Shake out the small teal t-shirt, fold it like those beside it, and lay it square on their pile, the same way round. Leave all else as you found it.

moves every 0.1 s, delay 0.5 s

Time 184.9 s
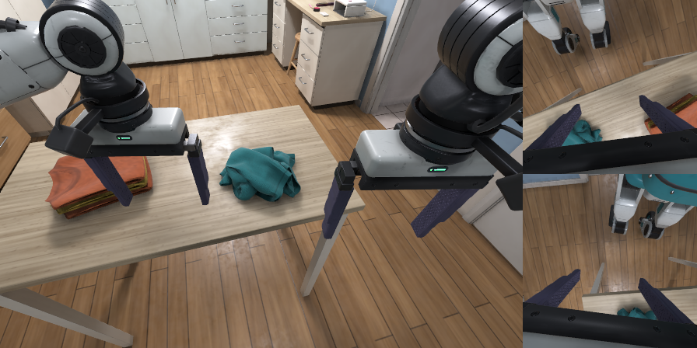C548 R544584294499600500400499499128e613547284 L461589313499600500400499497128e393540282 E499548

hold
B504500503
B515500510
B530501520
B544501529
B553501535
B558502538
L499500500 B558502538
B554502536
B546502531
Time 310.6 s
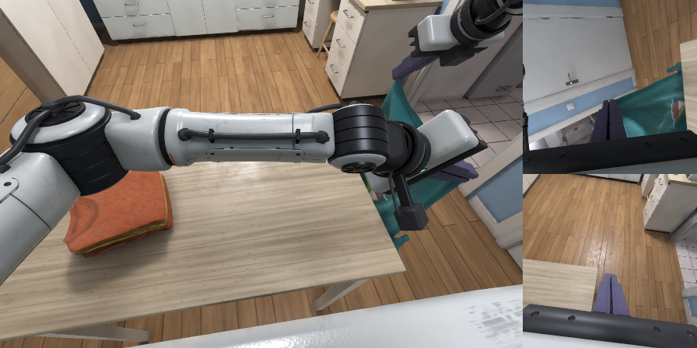C555 R581581378493582557599501512002e627533277 L587580307586548517451587503002e453550292 E492554

hold
hold
hold
hold
hold
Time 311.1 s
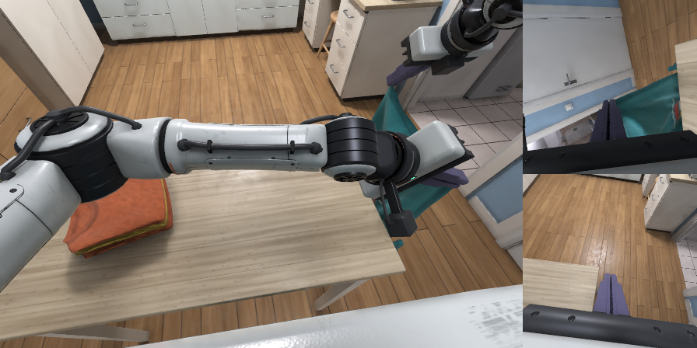C555 R579585378493582556599501512002e627534277 L586584307586548517451587503002e452552291 E492554

hold
hold
hold
hold
hold
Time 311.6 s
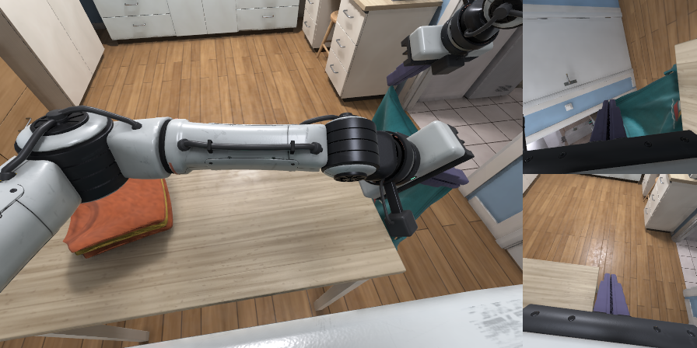C555 R579585378493582557599501512002e627534277 L586584307586548517451587503002e452552291 E492554

hold
hold
hold
hold
hold
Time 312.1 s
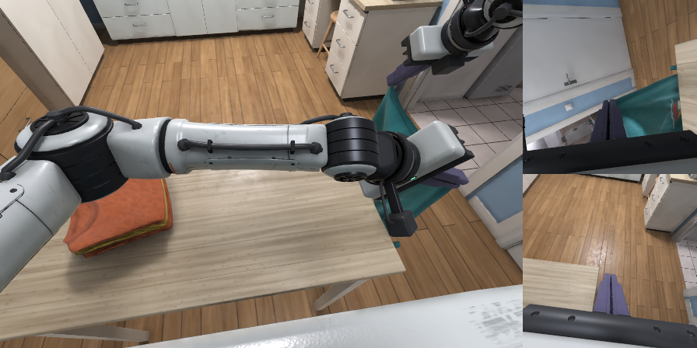C555 R579585378493582557599501512002e627534277 L586584307586548517451587503002e452552291 E492554

hold
hold
hold
hold
hold
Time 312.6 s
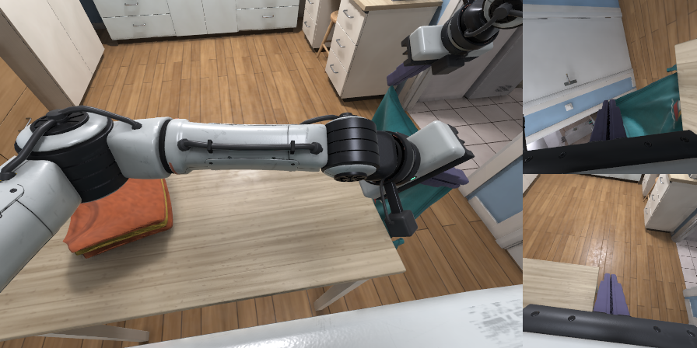C555 R579585378493582557599501512002e627534277 L586584307586548517451587503002e452552291 E492554

hold
hold
hold
hold
hold
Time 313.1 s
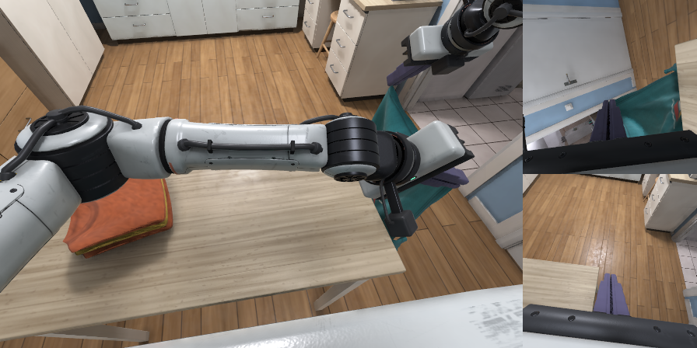C555 R579585378493582557599501512002e627534277 L586584307586548517451587503002e452552291 E492554

hold
hold
hold
hold
hold
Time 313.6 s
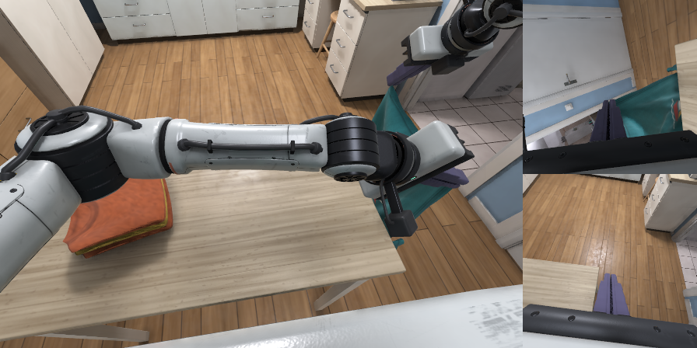C555 R579585378493582557599501512002e627534277 L586584307586548517451587503002e452552291 E492554

hold
hold
hold
hold
hold
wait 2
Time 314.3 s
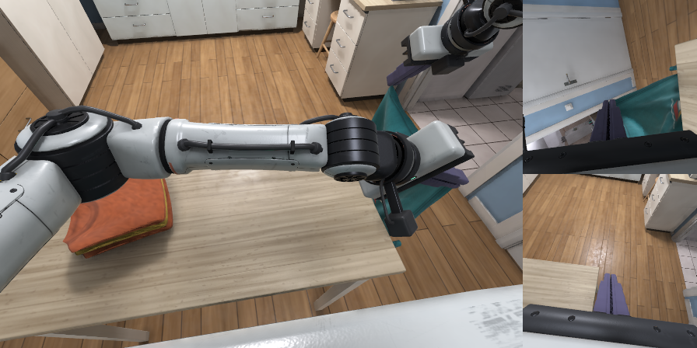C555 R579585378493582557599501512002e627534277 L586584307586548517451587503002e452552291 E492554

hold
hold
hold
hold
hold
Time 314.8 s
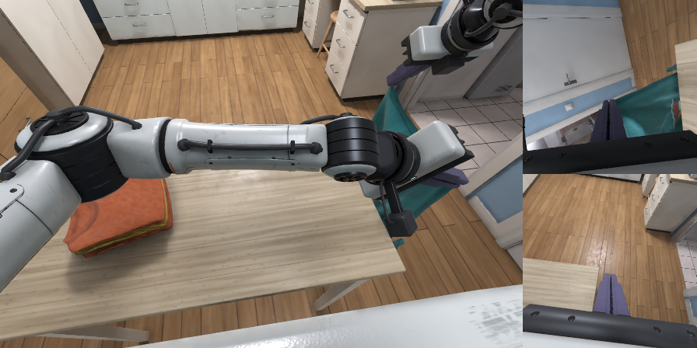C555 R579585378493582556599501512002e627534277 L586584307586548517451587503002e452552291 E492554

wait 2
R496508500 L497506499
R492516501 L494514498499500501500
R486521501 L490520498498500502500
R483524499 L488523497498499503500e492506499
R481524497 L486523497499499504500
R482523496501499500500 L486523496499500504500
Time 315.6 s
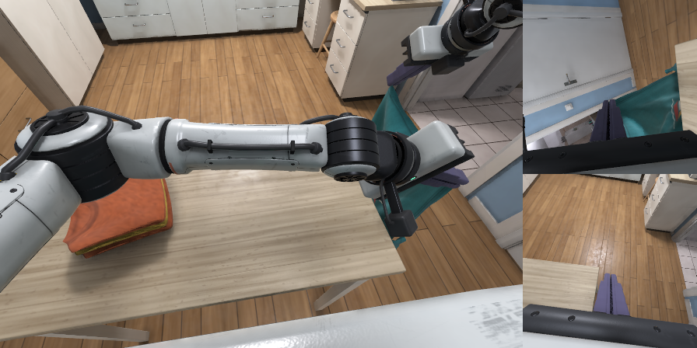C555 R579585378493582557599501512002e627534277 L586584307586548517451587503002e452552291 E492554

R481522497 L484522496498500503500
R481522497 L483522495498500503500
R479521497 L483521496499500504500
R479521497 L483519497499500504500
R479520498 L481518497498500504500
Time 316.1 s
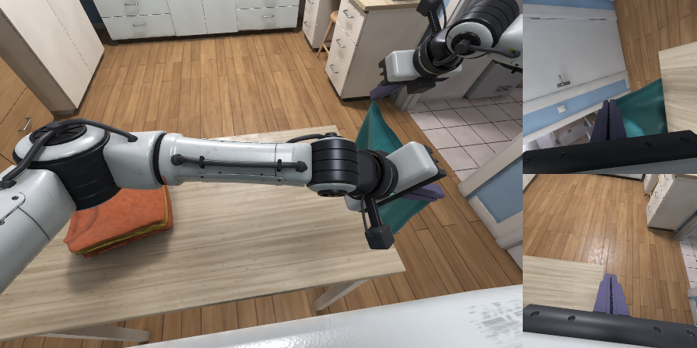C555 R573595377493582556599501512002e624537281 L581593306584551517448585501002e448556291 E492554

R478518498e487505513 L480518497498500503500e486501499
R476516498 L479517497498500503500e485500499
R475515498500499500500 L478515497498500504500e484500499
R476515497500498500500 L478514497498500504500e485499499
R475513496501497500500 L478514496498500504500e485497499
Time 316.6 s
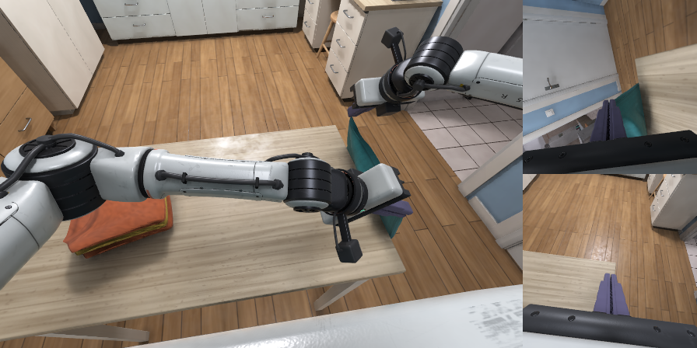C555 R561608376492582557599500513002e620542285 L571606304580558515442581499002e442560290 E492554

R474511496501496500500 L476512496498500504500e483497498
R473510496501496501500 L475511496498499505500e483496498
R474510495502496501500 L473510495498500505500e482494498
R473510494502495501500 L472510494499500505500e481493498
R471509495501495501500 L472510494498500504500e481494497
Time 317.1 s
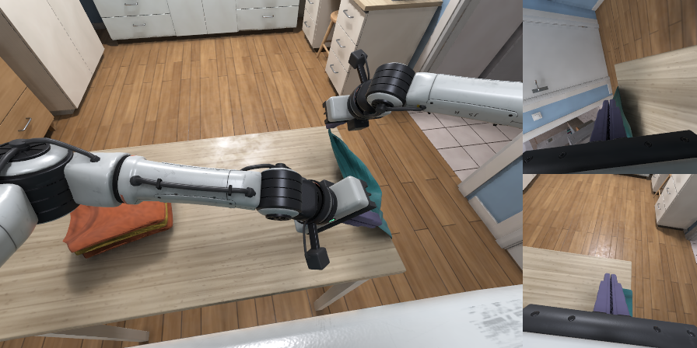C555 R548617374492582557599500514002e613545292 L560615302576563513437577496002e433561289 E492554

R470509495501496500500 L472510495498500504500e481494496
R469509496502496500500 L471510496498500505500e481493496
R469509496502496501500 L472509495498500505500e482492496
R469509496501495501500 L471508495498500505500e481492495
R469508496501495501500 L470508495498500504500e481491494
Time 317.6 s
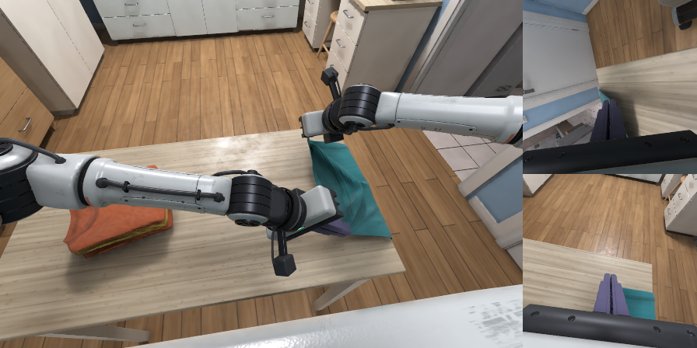C555 R533623372487580558598501521002e606550296 L545621299571570512430572493002e424559287 E492554

R470507496502496500500 L469507497498499504500e482489494
R471506495502496500500 L469506498498500505500
R472506495501496501500 L469506497498501504500
R471505495501496501500 L469507495498500504500
R470504495501497501500 L469506494499500504500
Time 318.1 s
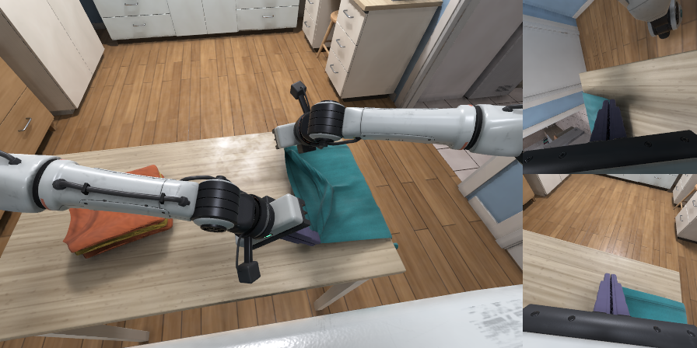C555 R517628370481579559596501529002e596554301 L530626296565576510425565490002e413556285 E492554

R469503495501497501500 L469505494499501504500
R471503496502497500500e477503505 L471504495499501504500e484488491
R471503495502496500500 L472504496498500504500e486486492
R471503495501496501500 L472503496498500504500
R471504496501497501500 L471503496499501504500
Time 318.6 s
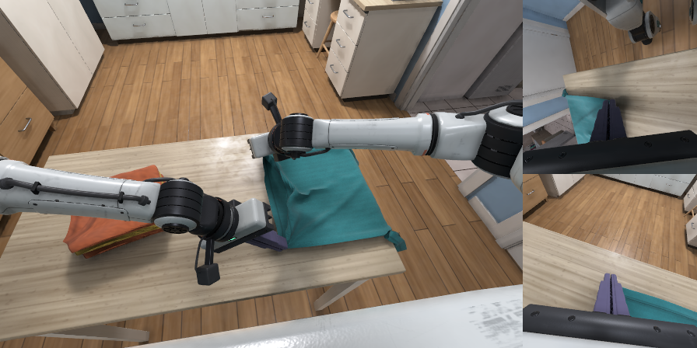C555 R501632367477577559593501536002e585559304 L513630294559580507421559488002e402550280 E492554

R471504496501497500500 L470505495499501504500
R471504496501496500500 L470505496498500504500
R471505496501495501500 L470505496498500504500
R471505495502495502500 L470505495499501504500
R470506494502494501500 L470506495499501504500e487491486
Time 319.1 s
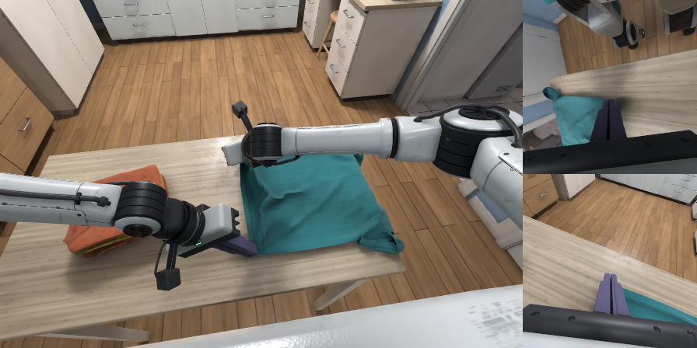C555 R484634364472576559591501542002e573562306 L497632292553584505417554487002e392545274 E492554

R470507494502493501500 L471507496499501504500
R473507495502494502500 L474507498499500503500
R477506496502495502500e483502497 L477507498499500503500e490503486
R482505497501496501500e486500498 L482506498e492505487
R487506498500497500500 L487505498499500502500e494506490
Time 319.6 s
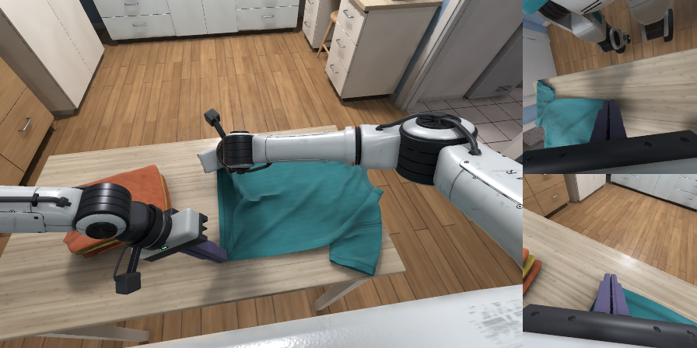C555 R470636362468574559588501547002e561565305 L482634290548588503413548487002e384541265 E492554

R494506498500498500500 L493503499e497504495
Le500500500
L499502500
hold
R500505499498500500515 L499502500500500500514
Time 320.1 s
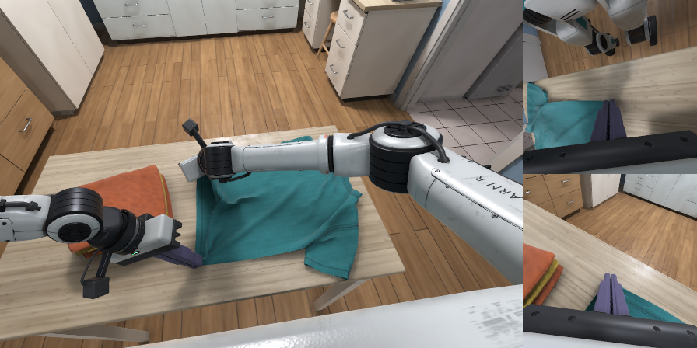C555 R454638360460571558582500557002e551567304 L467638288543590501411543487002e378540258 E492554

L499501500
R500504499499500499521 L499500500499500501520
R500503499 L498500501
R501499502500500499507 L495499501500500501505
R501492502 L494491500
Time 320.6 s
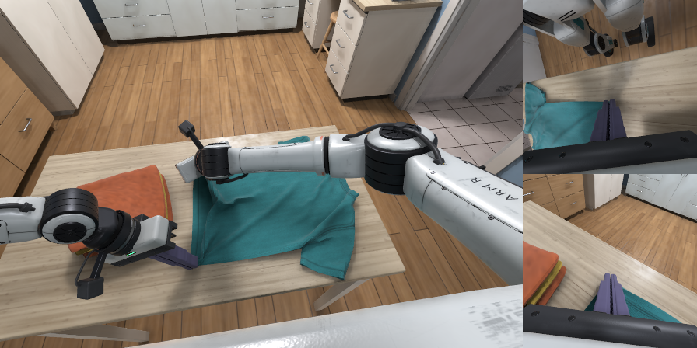C555 R453638360459570558581500558002e550567303 L465639287542591501410542487002e377541257 E492554

R501483501499500500504 L493483499500502500504
R503476498498496497500 L493479498502508502500
R507474496497492494504 L493481497503514503504
R511477492497491493500 L494485496503517504500
R514481488497491493504 L494488495504517504504
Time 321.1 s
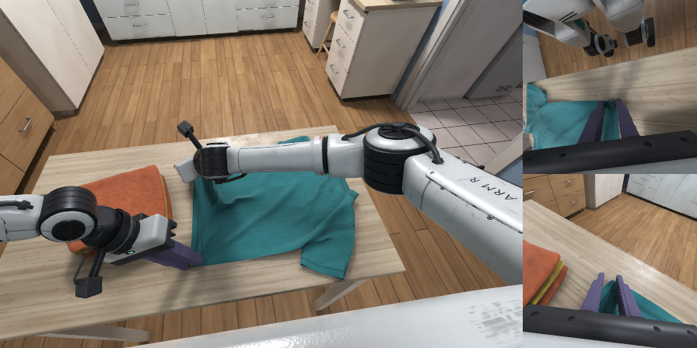C555 R452638359459571557581500558026e550567303 L465638287542591500410542487026e377540256 E492554

R517483484496490493500 L494490495504517504500
R520484483496490493500 L494491495503517504500
R522486484497491493500e518478505 L496493496503516504500
R523488486497491493503 L497493498503514503503e504490506
R528489487497491493500 L498494498503512503500e504492506
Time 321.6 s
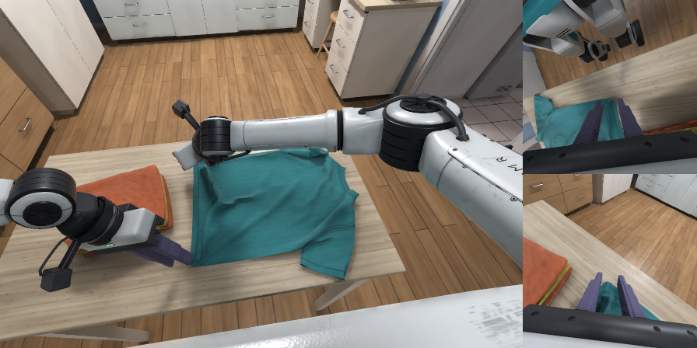C555 R455627358459576551575496566034e555557307 L461628286538592497408538505034e375535252 E492554

R534490487496492493500 L498495498502511503500
R539490486496492494500 L498496498502511503500
R543489485497492494500 L498495499502511502500
R548488484497492494500 L499495498502510502500
R552488483497492493503 L499496498502510503505
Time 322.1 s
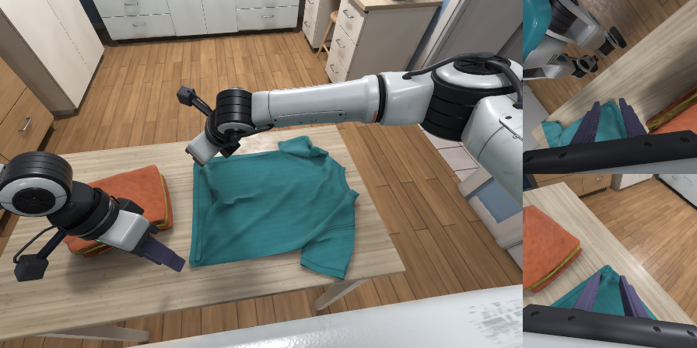C555 R466618349461583540561491578041e566546310 L458624283530595493412531535041e376531254 E492554

R554490482497492493500 L498497498502511503500
R553493482496492493500 L498497498502511502503
R552494482496492494500 L498497498503511502500
R552495481497492494500e537491476 L498497498503511503500
R550497480497492493500e533491476 L499497498502511503500e506494507
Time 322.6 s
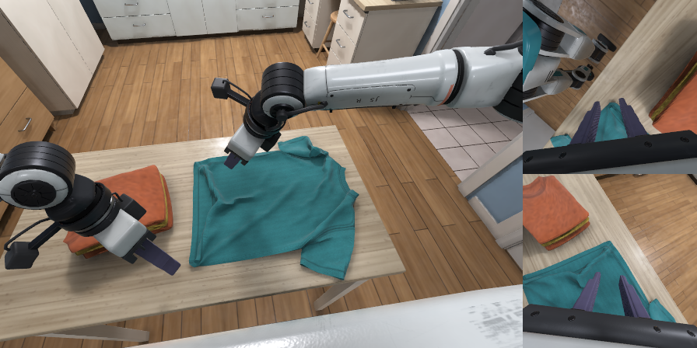C555 R486613342465589530549490587041e585538308 L457621282524597491419525552041e377529256 E492554

R548499479496492493500e529495476 L499498499502511503500
R546501480496491492500e527496476 L499498499503513503500
R544502480496489491504 L499499499503515503500
R543502477496489491500 L499499499503516504500
R542503474496489491500 L500498499504516504500
